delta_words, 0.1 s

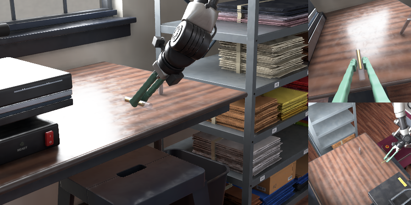R -51 393 1255, -51 70 50, 71 0 71, 16. Camera 1184, -1 31 95, 100 3 0

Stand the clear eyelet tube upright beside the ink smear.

R left 1 up 7 away 2 tipaway 0 close 8
